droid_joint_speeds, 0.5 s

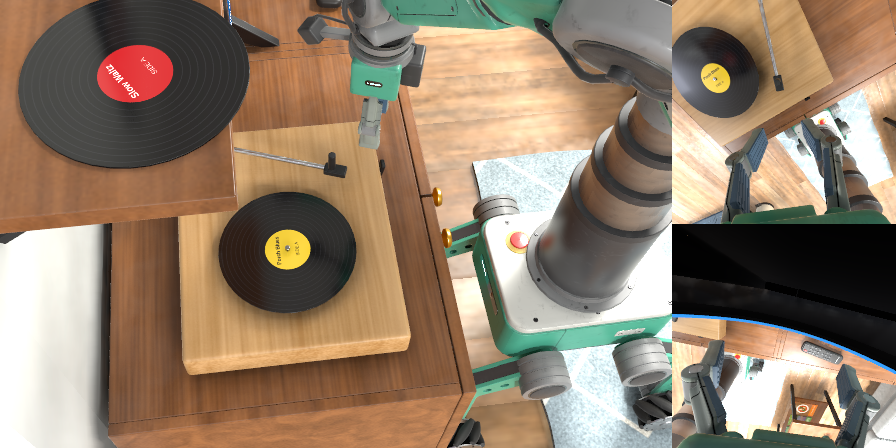R joints 150 10 8 100 -16 -51 12, 509 -296 290, 0 0 -100, 0 -100 0, 116. L joints 133 0 48 105 -46 -49 51, 412 14 210, 0 0 -100, -35 -94 0, 44. Torso joints 229. Camera 554 585 956, -9 -50 -86, -99 14 2

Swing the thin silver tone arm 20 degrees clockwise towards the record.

done
